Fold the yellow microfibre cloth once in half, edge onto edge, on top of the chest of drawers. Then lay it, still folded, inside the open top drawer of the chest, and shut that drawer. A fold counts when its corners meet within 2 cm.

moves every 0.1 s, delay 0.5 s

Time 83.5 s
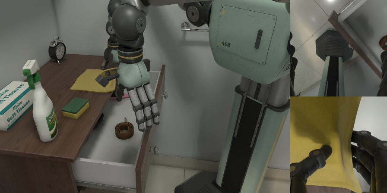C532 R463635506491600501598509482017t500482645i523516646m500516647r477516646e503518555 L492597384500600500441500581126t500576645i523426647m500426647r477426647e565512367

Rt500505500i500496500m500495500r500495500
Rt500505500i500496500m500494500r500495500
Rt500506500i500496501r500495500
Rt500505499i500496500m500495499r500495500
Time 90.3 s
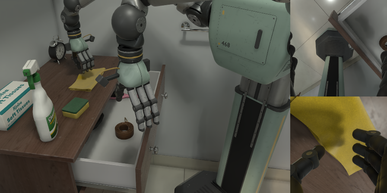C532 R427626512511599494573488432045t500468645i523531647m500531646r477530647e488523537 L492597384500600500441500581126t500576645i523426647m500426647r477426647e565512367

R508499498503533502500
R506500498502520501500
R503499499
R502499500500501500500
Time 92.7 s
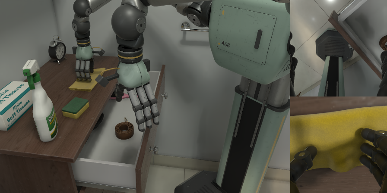C532 R432634511501600500482501402065t500458645i523541647m500541646r477540647e490531547 L492597384500600500441500581126t500576645i523426647m500426647r477426647e565512367

Ri500501500r500501500
hold
hold
R502498500
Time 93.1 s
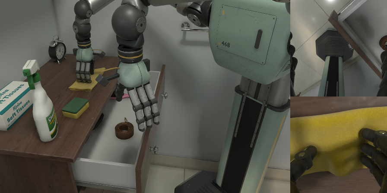C532 R432636510500600500481499402065t500458645i523541647m500541646r477540647e490532548 L492597384500600500441500581126t500576645i523426647m500426647r477426647e565512367

hold
hold
R501500500
R502500500500498500500i500501500
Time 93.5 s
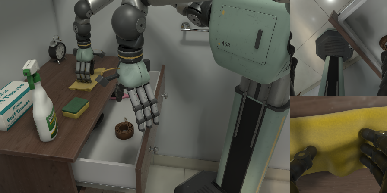C532 R432636510500600499481499402066t500457645i523541646m500540646r477541646e490532548 L492597384500600500441500581126t500576645i523426647m500426647r477426647e565512367

R505500500500491500500
R507500499501484500500
R508499499501481500500t500500499
R508500500500481500500
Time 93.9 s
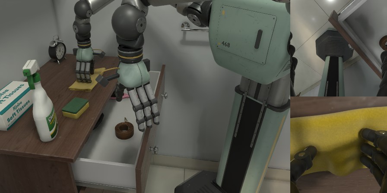C532 R432636510500600500481499402066t500457645i523541646m500541646r477541646e490532548 L492597384500600500441500581126t500576645i523426647m500426647r477426647e565512367

R508500500500481500500
R507500499500481500500
R507500499500481500500t500499500m500501500
R508500500500481500500i500500501m500501501
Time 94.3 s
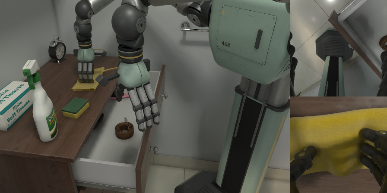C532 R434636510500600500497500400066t500457645i523541646m500541646r477541646e490531548 L492597384500600500441500581126t500576645i523426647m500426647r477426647e565512367

R508500500501481500500t500499501
R508500500501481501500
R509500500500481500500m500501500
R509500500500481500500
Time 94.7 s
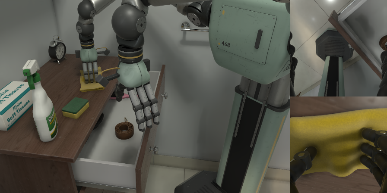C532 R436636510500600499526499403066t500458644i523541646m500541646r477541646e491530549 L492597384500600500441500581126t500576645i523426647m500426647r477426647e565512367

R508501500501480500500
R508500499501481500500r500501501
R508500499501481500500
R508500500500481501500i500500499
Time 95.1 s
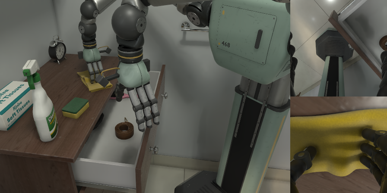C532 R439636510500600500552500414066t500457645i523541647m500541647r477541646e492529550 L492597384500600500441500581126t500576645i523426647m500426647r477426647e565512367

R508500500500481501500m500502500
R508500500501481500500
R508500500501481500500r500502500
R508500500500481500500
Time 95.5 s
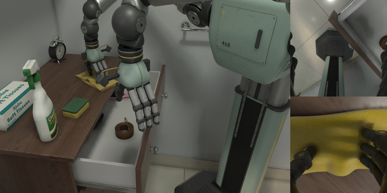C532 R442636510500600500574500432066t500457645i523541647m500541647r477541647e493527550 L492597384500600500441500581126t500576645i523426647m500426647r477426647e565512367

R508500500500481500500t500501500
R507500500501482501500r500502499
R505500500501489501500i500500501
hold
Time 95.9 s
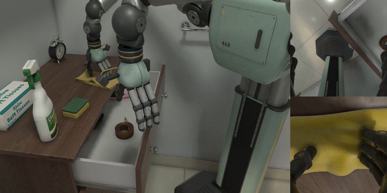C532 R444636509500600500590500456066t500457645i523541646m500541647r477541647e494525550 L492597384500600500441500581126t500576645i523426647m500426647r477426647e565512367

hold
R502498500r500501500
R506492499500500502500
R512486498500500504500
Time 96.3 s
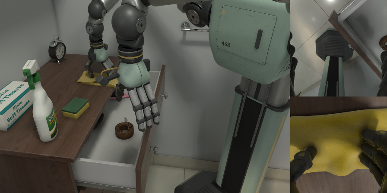C532 R447636509500600500598500481066t500458645i523541646m500541647r477541647e495523551 L492597384500600500441500581126t500576645i523426647m500426647r477426647e565512367

R526487496502501509500m500501500r500500501
R538493493503501514500m500499500
R544496491503501516500r500499501
R543499491503501517500r500499500
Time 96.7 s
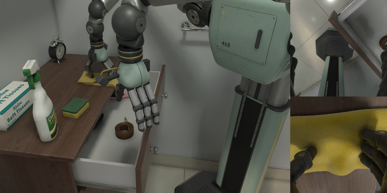C532 R447636509500600500598500482066t500458645i523541647m500541647r477542646e496523550 L492597384500600500441500581126t500576645i523426647m500426647r477426647e565512367

R531511494503501517500
R516522497503500516500
R501522500503500512500
R490516502502500509500
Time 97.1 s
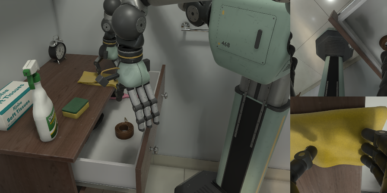C532 R459632507484599503597516482067t500458645i523541647m500542647r477542647e503521558 L492597384500600500441500581126t500576645i523426647m500426647r477426647e565512367

R486507502
R488500502t500502500i500498500m500498500r500498500
R494496501499500498500t500505500i500495500m500495500r500495500
R500496500499500496500
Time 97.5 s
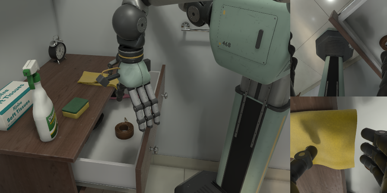C532 R469638505461592508590540482066t500458645i523541647m500541647r477541647e501524558 L492597384500600500441500581126t500576645i523426647m500426647r477426647e565512367

R501495500499500496500t500505500i500495500m500495500r500495500e503494500
R501495501499500495500t500505500i500495500m500495500r500495500
R502495500499500494500t500505500i500495500m500495500r500495500
R502495500499500494500t500505500i500494500m500495500r500495500
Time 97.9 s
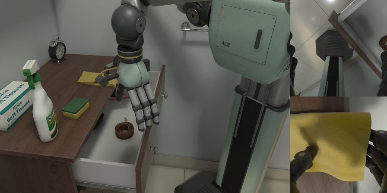C532 R463640506456589509588545482065t500458645i523540647m500541647r477541647e498529557 L492597384500600500441500581126t500576645i523426647m500426647r477426647e565512367

R501494500499500494500t500505500i500494500m500495500r500495500
R501494500499500494500t500505500i500494500m500495500r500495500
R501495500499500494500t500505500i500494500m500494500r500494500
R500495500499500494500t500507500i500494500m500494500r500494500
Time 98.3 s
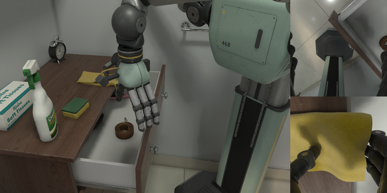C532 R463639506463593507591538482054t500463645i523535647m500535647r477535647e500526558 L492597384500600500441500581126t500576645i523426647m500426647r477426647e565512367

R501495500499500494500i500494500m500494500r500494500
R501496501499500494500t500506500i500494500m500494500r500494500
R500497501499500494500t500506500i500494500m500494500r500494500
R500497500498500494500t500506500i500494500m500494500r500494500
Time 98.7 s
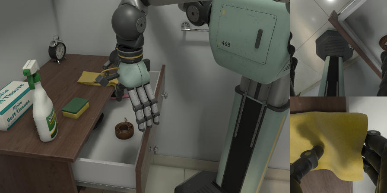C532 R463637506472596506594529481044t500468645i523528647m500530647r477529647e502524559 L492597384500600500441500581126t500576645i523426647m500426647r477426647e565512367

R500497500498500494500t500506500i500493500m500494500r500494500
R500497500499500494500t500506500i500493500m500494500r500494500
R501497500499500494500t500506500i500494500m500494500r500494500
R501498500499500494500t500506500i500494500m500494500r500494500
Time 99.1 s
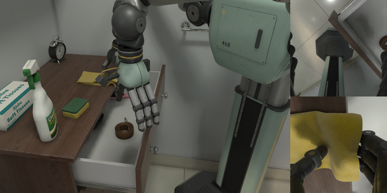C532 R463636506481598504596520481031t500475645i523522647m500523647r477523647e503524559 L492597384500600500441500581126t500576645i523426647m500426647r477426647e565512367

R502498500499500495500t500506500i500493500m500494500r500494500
R502499500499500496500t500506500i500493500m500494500r500494500
R502498500499500496500t500506499i500493499m500494499r500494499
R503499500499500497500t500507499i500493499m500493499r500494499
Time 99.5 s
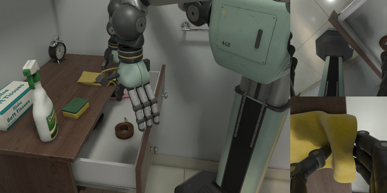C532 R463635506490599502598510480018t500481645i523514647m500516647r477516647e502524559 L492597384500600500441500581126t500576645i523426647m500426647r477426647e565512367

R502499500500500498500t500507499i500493499m500493499r500494499
Rt500502499m500497499r500495500
Rr500495500
Rt500505498i500498499m500495498r500500499
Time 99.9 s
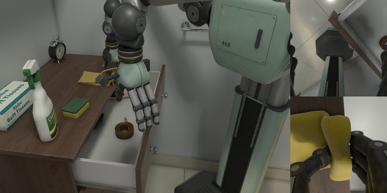C532 R463635506497600500598503480008t500486646i523507648m500511648r477510647e502524558 L492597384500600500441500581126t500576645i523426647m500426647r477426647e565512367

Rt500509497i500497499m500493498r500499499
Rt500513495i500495498m500491497r500497498
Rt500515494i500494497m500490496r500496498
hold
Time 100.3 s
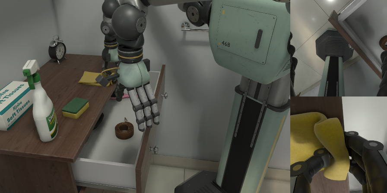C532 R463635506500600500598500480007t500486646i523502647m500511648r477504647e501524558 L492597384500600500441500581126t500576645i523426647m500426647r477426647e565512367

hold
R501488500500502500500
R500476500500504500500
R500464499500506501500
R501459499500509501500
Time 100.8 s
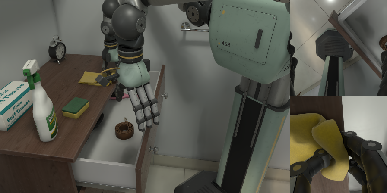C532 R463635506500600500598500480005t500488646i523499646m500511648r477502646e501524558 L492597384500600500441500581126t500576645i523426647m500426647r477426647e565512367

R502461498500514500500
R502468497500517499500
R502470497500518500500
R504473497500518500500
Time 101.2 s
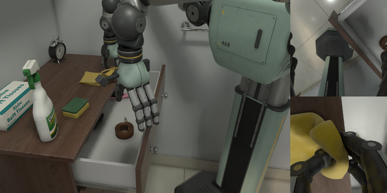C532 R463628506500600500597500476005t500489646i523499646m500511648r477502645e503522558 L492597384500600500441500581126t500576645i523426647m500426647r477426647e565512367

R504476497500515500500e507488496
R504482498500511500500e507485493
R503490499500506500500e504489494
R502496499
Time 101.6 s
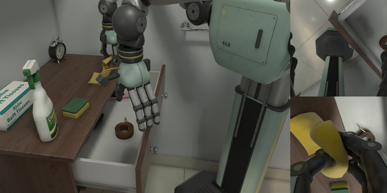C532 R463613505500600500590500456005t500489646i523498646m500511648r477502645e508515559 L492597384500600500441500581126t500576645i523426647m500426647r477426647e565512367

hold
hold
hold
hold
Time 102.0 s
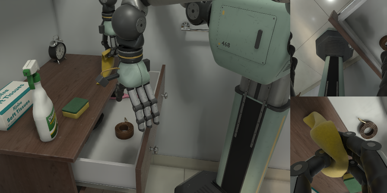C532 R464604504499600500579501439005t500489645i523498645m500511648r477502645e512510558 L492597384500600500441500581126t500576645i523426647m500426647r477426647e565512367

R510500498501508500500 L509503507501498502500t500496500i500504500m500504500r500504500e504497496
R518501495502515500500 L516508516501495503500t500493500i500507500m500507500r500507500e509496490
R521501494503518501500 L523512525502493504500t500490500i500510500m500510500r500510500e511502483
R521501494503518501500e501491492 L528515532503491506500t500489500i500510500m500510500r500510500
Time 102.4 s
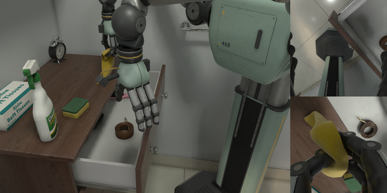C532 R463604503500600500579500438005t500489645i523498645m500511648r477502645e512509557 L492597384500600500441500581126t500576645i523426647m500426647r477426647e565512367

R521502494503518500500e502485488 L531518535502490507500t500490500i500511500m500511500r500511500
R521503495503519500500e500489490 L532519537503490507500t500492500i500511500m500511500r500511500
R520504498503518500500 L531520537503490506500t500494500i500511500m500511500r500511500
R519505501503518500500 L531520538503489506500t500495500i500511500m500511500r500511500
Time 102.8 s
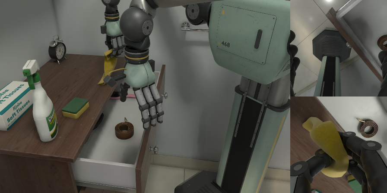C532 R468604502500600502569502427005t500489645i523498645m500511648r477502645e512509557 L496600389497600500437498578122t500571645i523431647m500431647r477431647e567511364

R519508506505518500500 L532519539503489506500t500494500i500511500m500511500r500511500
R518511509506517501500i500498499 L532520539504489506500t500493499i500511500m500511500r500511500
R515513513508517502500 L531524537504489507500t500491499i500511500m500511500r500511500
R512514517509517502500 L529529534504490507500t500490500i500512500m500512500r500512500
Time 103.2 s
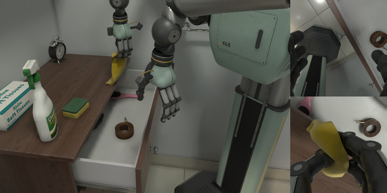C532 R477606500500600507546506411004t500489645i523498645m500511648r477502645e513505554 L509608405487599504427488567098t500560646i523444647m500444647r477444647e572515356

R509514519509517502500 L523536529504490506500t500490500i500505500m500505500r500505500
R508515520509516502500 L516544523504489505500t500490500i500505500m500505500r500505500
R507514520509516503500 L508549515505489504500t500490500
R506514521509515503500 L502551507505490504500t500490500
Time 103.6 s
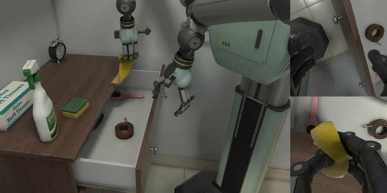C532 R484610503502599515521514403004t500489645i523498645m500511648r477502645e512505553 L522618423477597505419478554079t500554645i523457647m500457647r477457647e568520356

R507517524508510501500e492497486 L499551502505491504500t500497499i500503499m500503499r500503499
R508520528508504500500e492496486 L498548500505491504500t500488498i500508499m500508499r500508499
R508520532508501499500e489505491 L498543499504492504500t500498500i500501500m500501500r500501500
R508521532508501499500 L498535500503493503500t500494499i500502500m500502500r500502500
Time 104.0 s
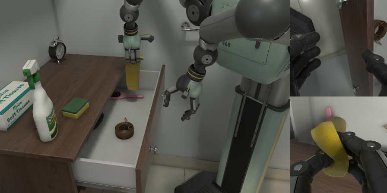C532 R488617512504596528496528404004t500489645i523497645m500511648r477502645e508505549 L530635434468594506413468539061t500544645i523465647m500465647r477465647e557530365

R507523532508500499500 L499525501502495502500t500501500i500496500m500496500r500496500
R506523526507500499500 L500517500501497502500t500501500
R502520502503500500500 L501508500
R498517477499500501500 L501502499i500499500m500499500r500499500
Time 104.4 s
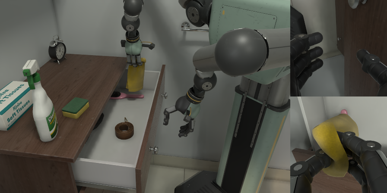C532 R490625524507592539484540410004t500489645i523497645m500511648r477502645e504505544 L529657435462592508411461523047t500535644i523470646m500470646r477470646e551549367

R496515465497500501500
R495517463495500501500 L501499499
R495520467493500501500
R496523470491500502500
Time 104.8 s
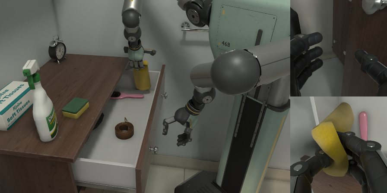C532 R492635536509587548484549414004t500489645i523497645m500511648r477502645e497512543 L528667436458591507411458516049t500534644i523467646m500467646r477467646e550561367

R496525472490500502500
R496526473490500502500
R496527473490500502500
R497526474491500502500
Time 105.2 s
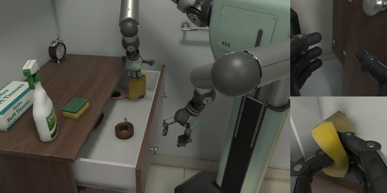C532 R490643521508590543484544412004t500489645i523497645m500511648r477502645e488518534 L528667435458591507411457516050t500534644i523467646m500467646r477467646e550561367

R497525475492500502500
R497524477493500502500
R498521479494500501500
R498518482494500501500
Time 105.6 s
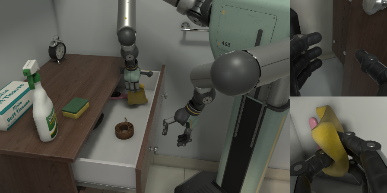C532 R487655509506595531483531407004t500490645i523497645m500511648r477502645e483526531 L528667436458591507411458517050t500534644i523467646m500467646r477467646e550561367

R498517484495500501500
R499515485495500501500
R499512486496500501500
R499510489497500501500e496502485
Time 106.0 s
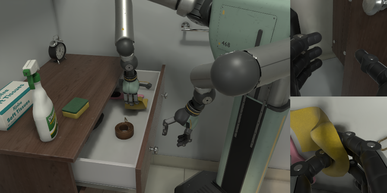C532 R486666498504598520482521404004t500490645i523497645m500512648r477502645e479534527 L528667435458591507411458517050t500534644i523467646m500467646r477467646e550561367

R499508491497500501500e497496478
R500506493e497495479
R501502496e498497487
R501500498499500500500e499499495
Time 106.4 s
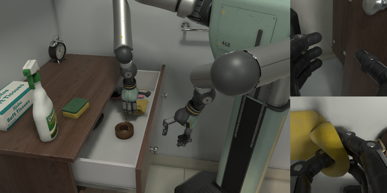C532 R484674491503599513482514403004t500490645i523497645m500512648r477502645e476540523 L528667436458591507411458517050t500534644i523467646m500467646r477467646e550561367

Rt500508497i500499500m500490497r500499500
Rt500505497i500501500m500491497r500501500
Rt500506498
Rr500501500
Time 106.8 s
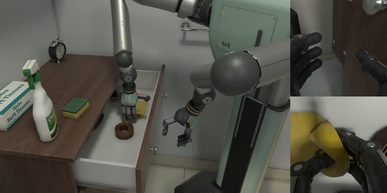C532 R483678487502599511482511402004t500490645i523498645m500512648r477501645e475539515 L528667435458591507411458517050t500534644i523467646m500467646r477467646e550561367

L502499499
hold
L502499500
hold
hold
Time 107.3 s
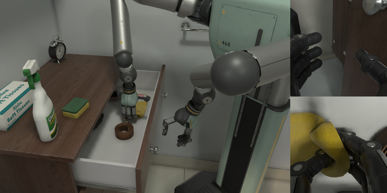C532 R483678487502599510482510402005t500489645i523498645m500512649r477502645e475539514 L528667436458591507411458517050t500534644i523467646m500467646r477467646e550561367

hold
Rt500505498i500501500m500492497r500501501
Rt500500499i500508501m500497498r500506501
Rt500495499i500514501m500502498r500512501
Rt500493499i500516501m500503498
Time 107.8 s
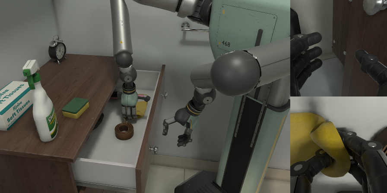C532 R483678487502599510482510402005t500490645i523499645m500512649r477502645e475539514 L528667436458591507411458517050t500534644i523467646m500467646r477467646e550561367

Rt500493500i500514501m500504498r500512501
Rt500494500i500507501
Rt500498500i500502500m500501500
Rr500502500
Rt500497500i500503500m500503500r500504500
R501498499i500504500m500504500r500505500
